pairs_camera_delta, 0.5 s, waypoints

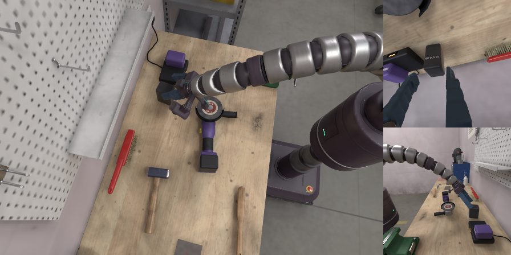R -110 -139 1059, -61 3 79, -38 86 -33, 84. Camera 1074, 4 -35 -94

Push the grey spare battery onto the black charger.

position x=-30 y=-5 z=+47 rotation rx=-0.4 ry=-0.9 rz=-0.1 grip=-12
